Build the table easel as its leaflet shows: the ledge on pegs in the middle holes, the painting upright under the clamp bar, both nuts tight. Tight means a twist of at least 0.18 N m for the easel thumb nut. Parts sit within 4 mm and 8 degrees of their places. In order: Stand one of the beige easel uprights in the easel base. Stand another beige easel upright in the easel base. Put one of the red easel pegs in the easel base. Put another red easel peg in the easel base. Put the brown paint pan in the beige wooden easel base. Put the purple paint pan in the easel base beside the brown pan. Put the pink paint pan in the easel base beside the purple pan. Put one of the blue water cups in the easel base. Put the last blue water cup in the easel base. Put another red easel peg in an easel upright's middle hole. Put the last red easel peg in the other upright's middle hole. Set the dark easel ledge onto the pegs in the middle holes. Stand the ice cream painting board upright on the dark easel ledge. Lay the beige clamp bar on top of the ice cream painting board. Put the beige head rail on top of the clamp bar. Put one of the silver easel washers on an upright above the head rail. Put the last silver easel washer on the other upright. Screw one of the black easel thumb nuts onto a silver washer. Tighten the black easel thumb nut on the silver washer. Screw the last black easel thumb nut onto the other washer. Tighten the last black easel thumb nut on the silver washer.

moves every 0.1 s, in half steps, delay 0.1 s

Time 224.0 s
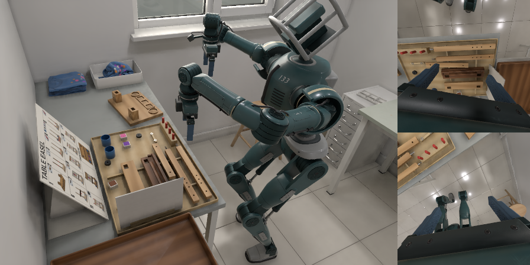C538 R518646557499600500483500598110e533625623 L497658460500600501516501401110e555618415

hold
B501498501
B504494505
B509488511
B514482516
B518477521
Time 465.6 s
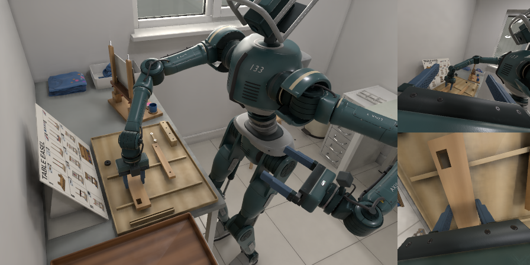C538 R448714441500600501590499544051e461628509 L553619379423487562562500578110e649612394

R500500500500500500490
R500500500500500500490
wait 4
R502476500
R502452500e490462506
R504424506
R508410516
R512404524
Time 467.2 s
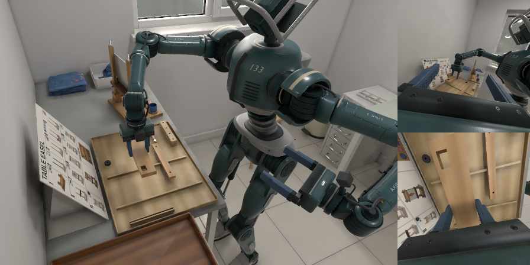C538 R454677453500600500590500544051e454604527 L553619379423487562562500578110e649612394

R520414546
R520414546
R518416548
R516418550
R510422558502498500500e510460560
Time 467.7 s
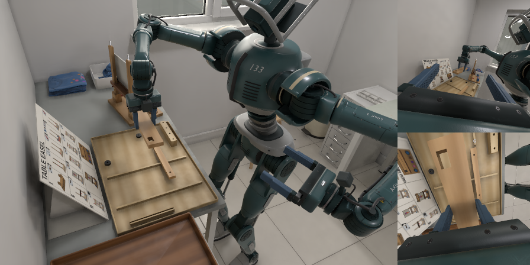C538 R459655465500600500590500544051e455593541 L553619379423487562562500578110e649612394

R502426568502496500500
R494432576500496498500
R490436580500494498500
R486438582502494500500
R484440582502494500500
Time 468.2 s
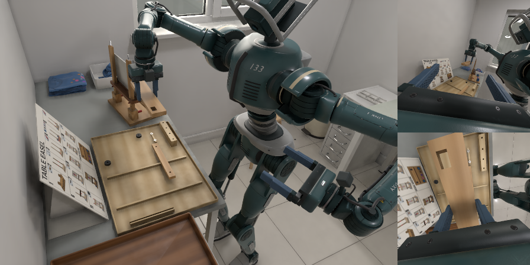C538 R458639483500600500588500548051e458588556 L553619379423487562562500578110e649611394

R482442584500494500500
R480442584500494500500e530498570
R478452586502494498500
R474462588502494498500
R466476590
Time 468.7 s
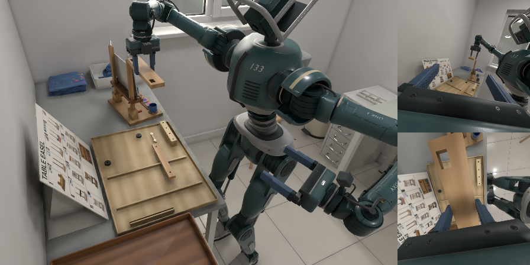C538 R453625504500600501585499552051e465588575 L553619379423487562562500578110e649611394

R460486590500496500500
R456496588500496500500
R454500586502496500500
R450504586502496500500
R450504588
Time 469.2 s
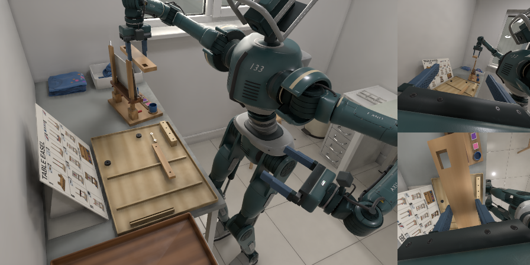C538 R440623530501600501583499556051e473597592 L553619379423487562562500578110e649611394

R450504588500496502500
R450502588
R450502586502496500500e520508520
R452504586502496500500
R452504584
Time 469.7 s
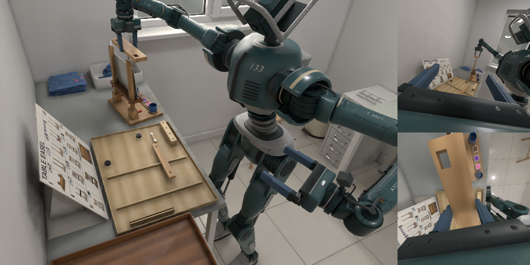C538 R427624553501600501581499559051e479602598 L553619379423487562562500578110e649611394

R454504584500498500500e512500510
R460502576500496500500
R466500566
R472502550502498502500
R476502534
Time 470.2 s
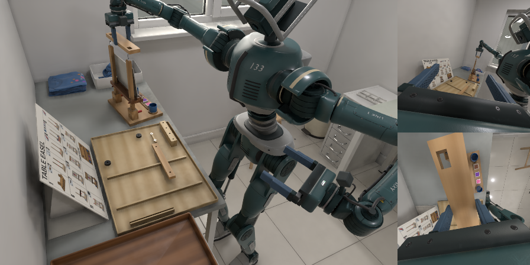C538 R418625571501600500580499561051e480602600 L553619379422487562562500578110e649611394

R486508516
R496514506
R500518500
R500518498
R498518498
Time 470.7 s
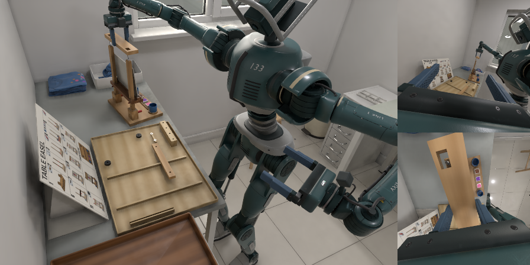C538 R416629573500600501579499561051e481603600 L553619379423487562562500578110e649611394

R498516500
R498516500
R500518500
R500518498
R500516500
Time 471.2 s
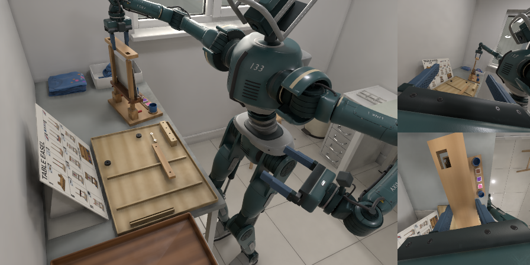C538 R415633573500600501579499561051e481604601 L553619379423487562562500578110e649611394

R500510500
hold
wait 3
R500500500
R502504498
R502506498
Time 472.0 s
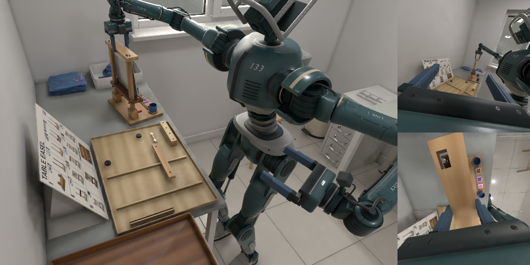C538 R415635573500600501579499561051e482605601 L553619379423487562562500578110e649611394

R500504498
R500504500
R500504500
R500504500
R500504500
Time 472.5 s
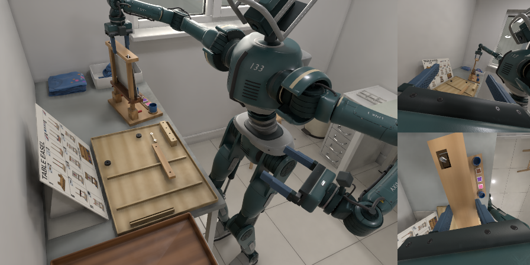C538 R415637573500600501579499561051e482606602 L553619379423487562562500578110e649611394

R500506500
R500506500
R500506500
R500508500
R500510500
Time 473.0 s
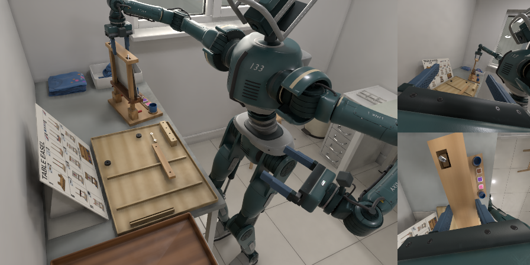C538 R415639573500600501579499561051e482606602 L553619379423487562562500578110e649611394

R500512500
R500510500
R500510500
R500510500
R500510500
